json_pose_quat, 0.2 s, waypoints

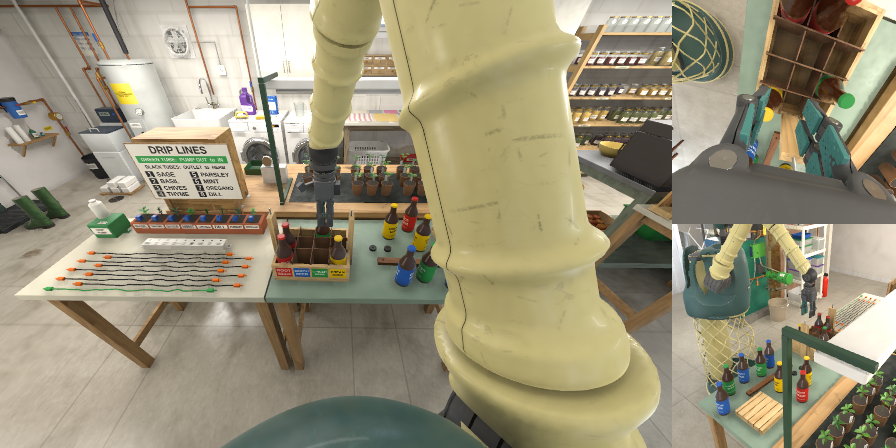R 688 -274 1064, 0 0 -100, 88 -47 1, 45. Base. Camera 128 -39 1514, 70 -34 -62, -44 -90 0
{"arm": {"position": [0.688, -0.274, 1.064], "rotation": [0.002, 0.856, 0.517, 0.001], "gripper": 0.045}, "base": [0.000, 0.000, 0.000]}

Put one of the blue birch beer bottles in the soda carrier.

{"arm": {"position": [0.654, -0.315, 1.067], "rotation": [0.003, 0.856, 0.516, -0.002], "gripper": 0.050}}
